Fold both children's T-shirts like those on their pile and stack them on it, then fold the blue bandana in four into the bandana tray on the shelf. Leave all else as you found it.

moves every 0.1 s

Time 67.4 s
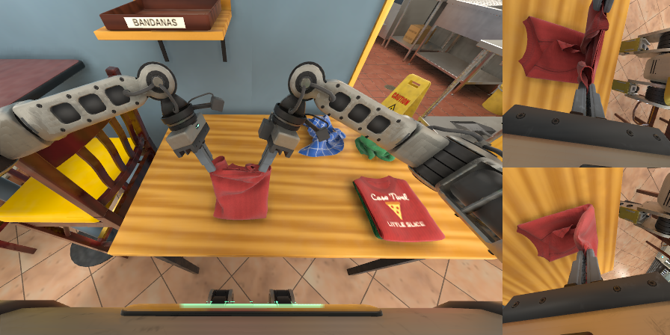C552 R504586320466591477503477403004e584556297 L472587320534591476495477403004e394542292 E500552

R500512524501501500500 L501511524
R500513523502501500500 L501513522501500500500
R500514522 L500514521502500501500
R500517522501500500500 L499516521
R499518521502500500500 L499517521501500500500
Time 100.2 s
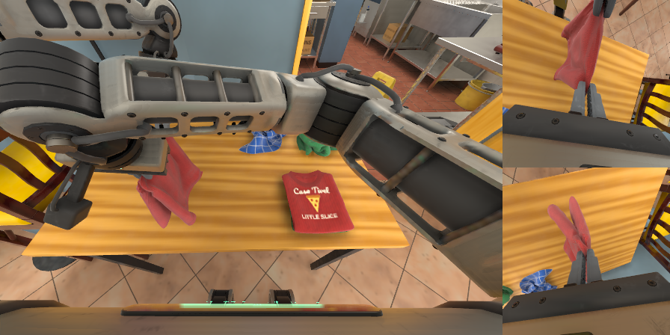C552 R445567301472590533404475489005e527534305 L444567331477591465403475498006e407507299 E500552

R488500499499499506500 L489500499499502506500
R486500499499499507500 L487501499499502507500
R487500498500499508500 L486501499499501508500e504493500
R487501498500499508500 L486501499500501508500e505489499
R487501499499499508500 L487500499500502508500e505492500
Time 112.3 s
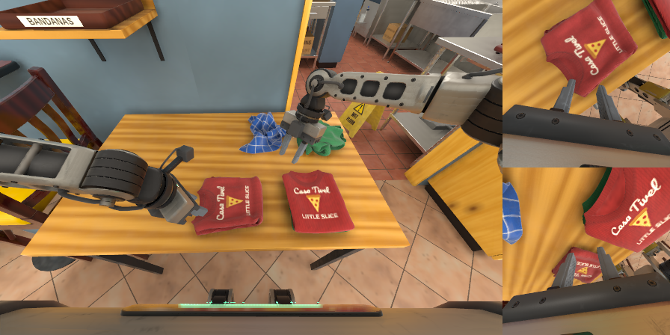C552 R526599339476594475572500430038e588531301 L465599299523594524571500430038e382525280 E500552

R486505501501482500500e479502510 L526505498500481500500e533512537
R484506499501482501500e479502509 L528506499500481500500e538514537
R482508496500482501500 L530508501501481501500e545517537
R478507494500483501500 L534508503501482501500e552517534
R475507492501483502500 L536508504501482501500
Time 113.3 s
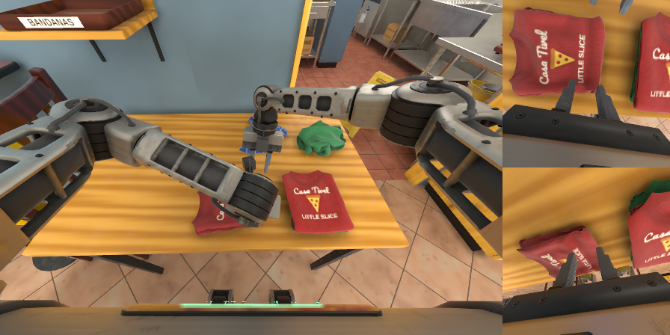C552 R503608333491593465599506489035e563538308 L499609301498594534600505492035e432545308 E500552

R488512496501484501500 L515510501501484502500e528510500
R494513498501488501500 L508513500500488501500
R498515499500494501500 L503516500500493500500
R499518500500498501500 L500518500
R500520500 L499520500
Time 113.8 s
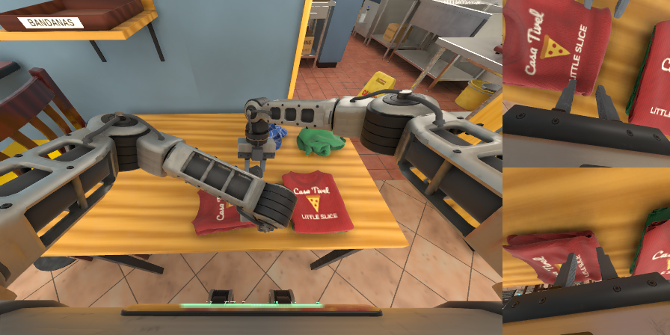C552 R500617332495594465600507505035e556542308 L502617301491594534600507507035e441551307 E500552

R501521500 L500519501500500500500
R500518500 L500517500
R500514499 L500512500
R500509499 L500509500
R500507500 L501507501
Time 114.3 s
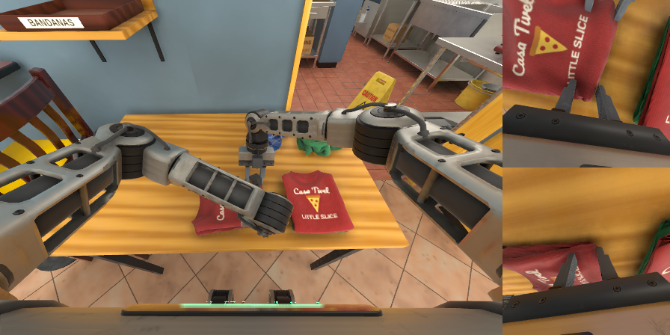C552 R500624332495594465600507504035e554547307 L502625301491594533600507507035e441555305 E500552

R499506500 L500506501
R500504500 L500505501
R500503500 L500504500
R500503500
hold
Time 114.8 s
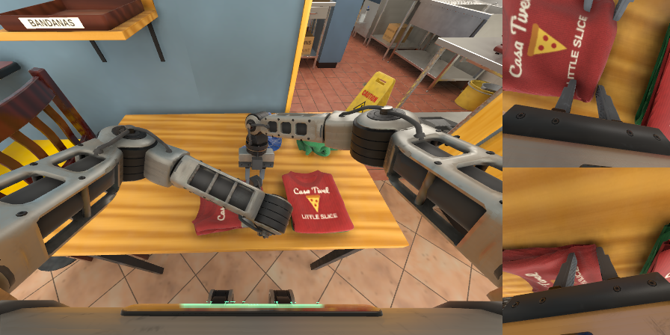C552 R500626332495594465600507504035e554548307 L503626302491594534599507507036e441556305 E500552

L500502500
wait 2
R499502500500499500493 L499502500500500499493
R499502499500499500490 L498502500500500499490
R498502499 L497502500
R498502500500500499490 L498503500500500500492
L497503500
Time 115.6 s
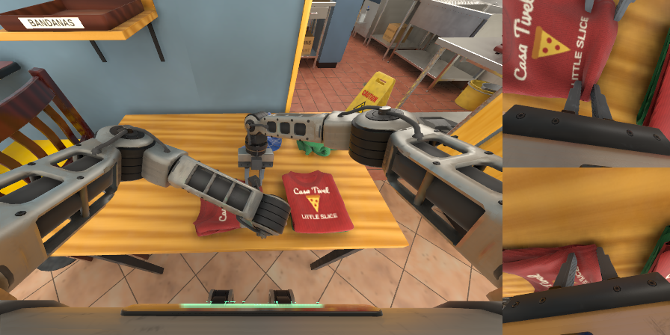C552 R500626332495594465600507505035e553548307 L502626302491594534599507507019e441556305 E500552

R498502499 L498502500500500500495
R499502500500501500490 L498502500
R499502500500501500490 L498502501499500500495
R499502499500500500492 L497503501
R498502499 L497503500500500500496
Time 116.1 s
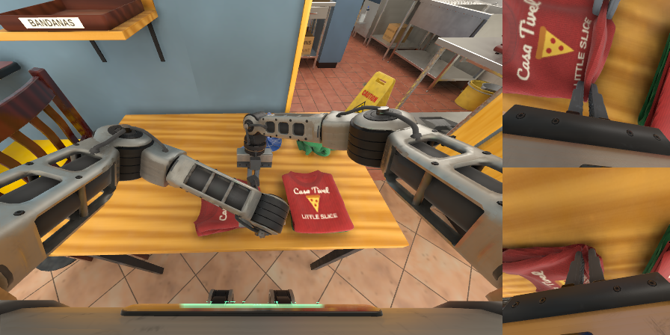C552 R499626332495594465600507505010e552548307 L501626302491594534599507507010e440555305 E500552

R498502500500500500497 L497503500
R497502500500500500495 L497503500
L496503499499500500500
R498502500 L496503499
R498502500
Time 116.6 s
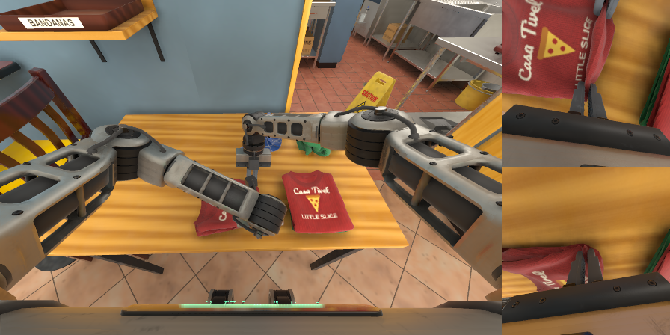C552 R498626332495594466600507505007e551549307 L500626302491594534600507507008e439555305 E500552

hold
hold
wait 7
R497497499500501499500 L497499500500501500500
R496493499 L495494500
R495490500 L494491500500501499500
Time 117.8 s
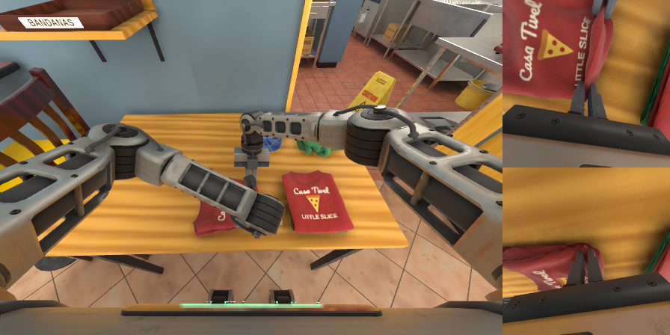C552 R497625332496594466600506504007e551548307 L499625302492594534600506506007e438554305 E500552

R496488500 L496488500
R495487499500500499500 L497487500500500499500
R496487500 L496487500e495490503
R495486500500499499500 L496487501500499499500
R496485500 L496486500
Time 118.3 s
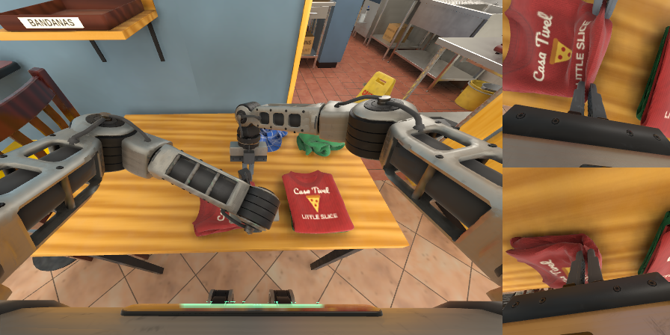C552 R494618332497594466600505505007e550544308 L497618302494594534600505506007e434550306 E500552

R496484500 L496485500
R497483501 L496484500
R497483501500500499500 L497483500
R497482501 L498481500500500499500
R497481501 L498481500
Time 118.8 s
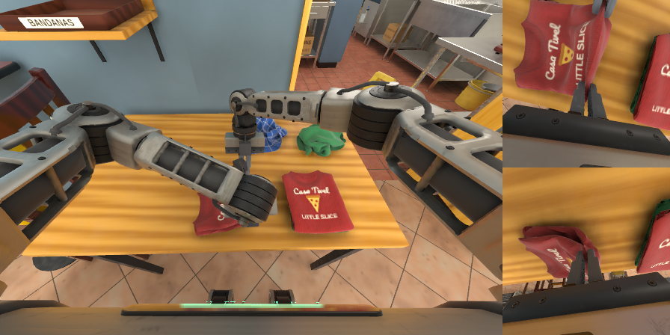C552 R492608332498594466600504505007e549539309 L495609301494594534600504506007e431546307 E500552

R499480502 L499481501
R500479502 L500480501
R500478500 L501478501
R499476500 L501475501
R500474500499501501500 L500474500500500501500
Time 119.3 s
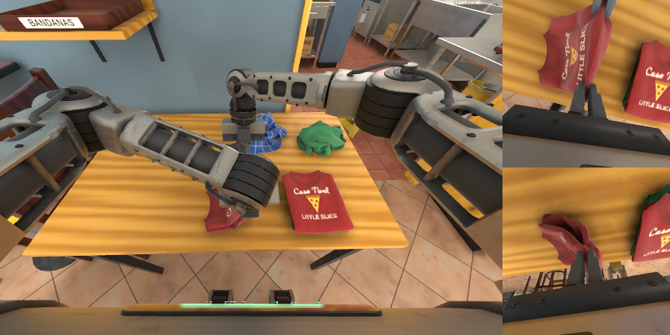C552 R492597332498594466600504505007e551533310 L495597302495594534600503507007e430540309 E500552

R501472502 L499473501500501502500e501476504
R502471502500501501500 L499472501e501465504
R501471502500501501500e504483500 L499471501499500501500e502468502
R501473501500501502500e504482500 L499473500499500502500e503470500
R500475501499501502500e504486500 L500475501500501502500e501470499
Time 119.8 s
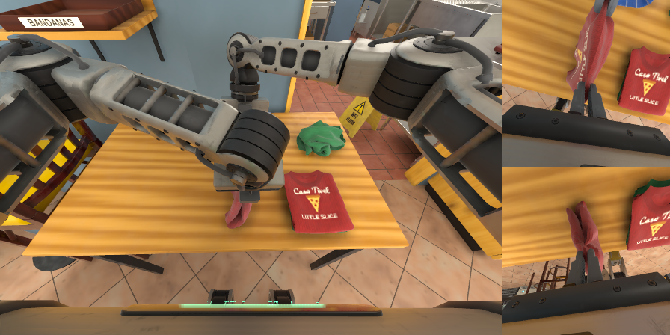C552 R493581333495594466600506503007e553525310 L494582302492594534600506506007e431524310 E500552

R501477501499502502500 L500477502500501502500e502476498
R501480503 L500480503500501502500
R501484502500503501500 L500484503500502502500
R503486503500504502500 L500485504500504502500
R507487504500506502500 L500486504500505502500e498484497
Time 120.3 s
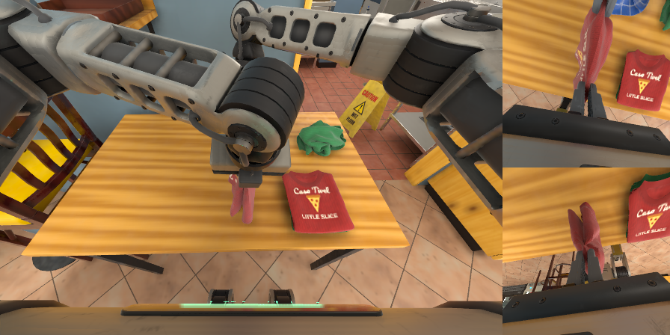C552 R493571334491593466600509499007e556520309 L494571304490594534600510502007e432515309 E500552

R511488505500508502500 L501487505500507502500e496479496
R514488505500510502500 L502488507500509502500e496483496
R516488505500512502500 L504489508500511502500
R518489506500514502500 L505489508500513502500
R521489507500515502500 L506489509501514502500
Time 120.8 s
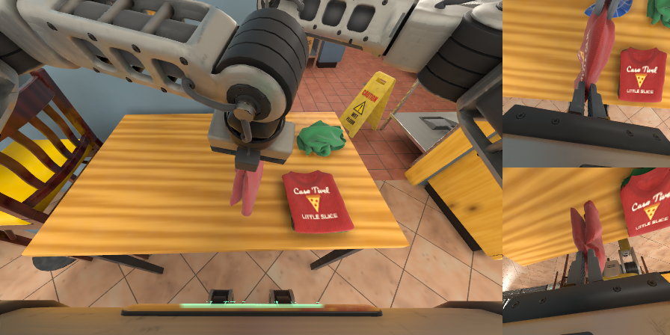C552 R501564337481593469597513479007e567518308 L496565307493593535598513484007e430508307 E500552

R522490507500516503500 L507490510501515502500
R523491506501516503500 L508492512501515502500
R524492506501516502500 L508493513501515502500
R523494506501516502500 L508494513501516502500
R522496505501516502500 L508495513501515502500
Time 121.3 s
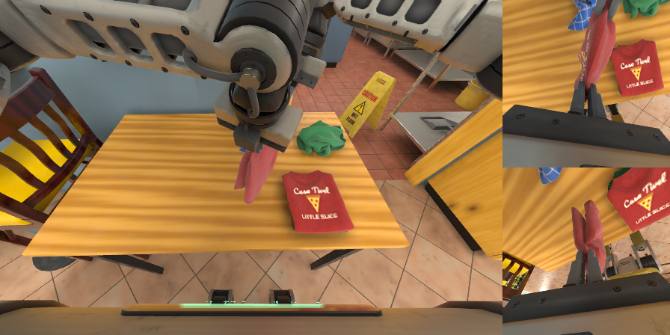C552 R513560341468592478586518452007e582517303 L500560314500592538589518457007e429507307 E500552

R521497505501515502500 L508497514502514502500
R520498505501514502500 L509499514502514502500
R521500505501514503500 L509500514502513502500
R522501505502515503500e524498484 L511500514502513502500
R523501506502515502500e523498483 L513499515502514502500
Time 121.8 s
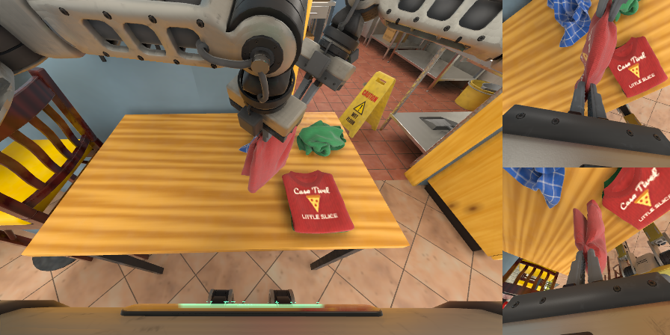C552 R525559343460591491568523431007e596517296 L505559321506591540574523437007e430508307 E500552

R524500507502515502500 L513499516503514502500
R524500508503515502500 L514500518503514502500
R524500507503516503500 L516501519503514502500
R523500507503515502500 L516500520504514502500
R523501506503515502500 L515500520504514502500
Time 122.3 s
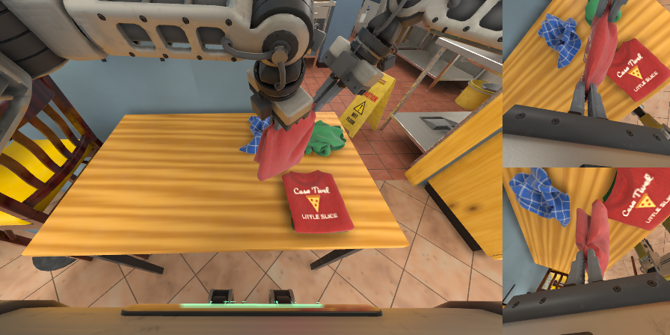C552 R538559347456589507545529416007e606518287 L513559331513589543554529421007e433510308 E500552

R522500506503514502500 L514500519503513502500
R521500506503513502500 L514500518503512501500
R519500506504513501500 L514501517504511501500
R517499506504512501500 L513501516504511501500
R515499505503511501500 L513500515504510501500
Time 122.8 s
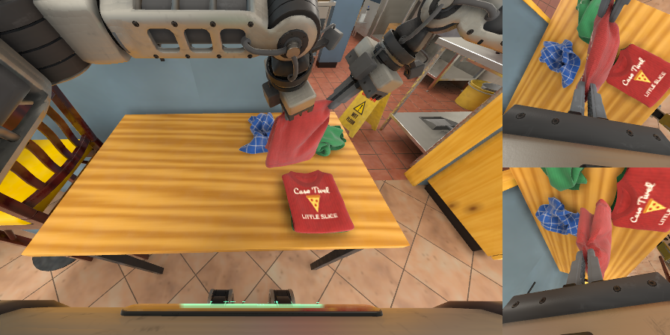C552 R549559350457587524523536409007e613519278 L521560341520587544534536413007e438512309 E500552

R514500505503510501500 L512500514503508500500
R512500505503508501500 L509500512503507500500
R510500505503507501500 L507500511503506500500
R508500504503507501500 L506500510503506501500
R507501504503506501500 L507501509503505501500
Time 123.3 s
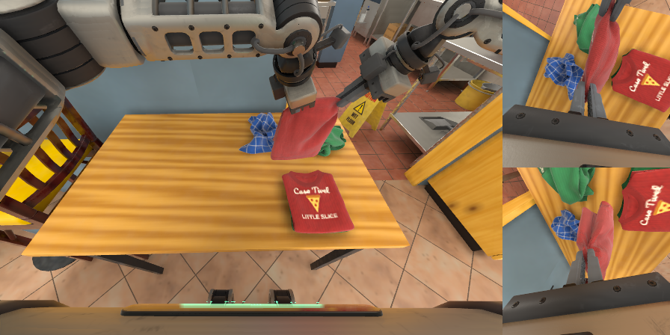C552 R555559353460585535508541409007e616520274 L526560348526585546523541412007e441514309 E500552

R506501503502505500500 L506501508503504500500
R506502504502505500500 L505501509503504500500
R505501504503505501500 L504501508503504500500
R505502503503504501500 L505502507502504500500
R505502502502504500500 L505502506502503500500
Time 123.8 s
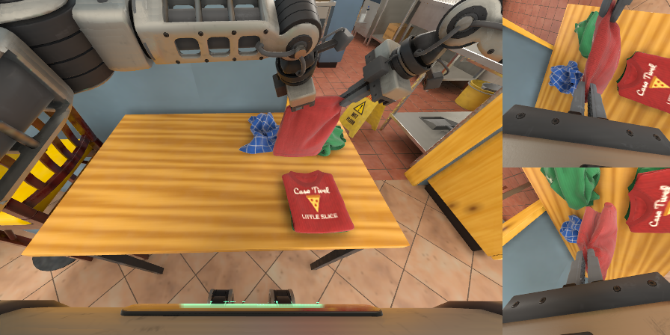C552 R558560355463583542500545411007e618521271 L528561352529583548516545412007e442515309 E500552

R504502502502504500500 L503502506502503500500
R503502503502503500500 L502502505502502500500
R503502503502503500500 L502501505502502500500
R503502502 L503501504
R502502502502502500500 L502502503502501500500
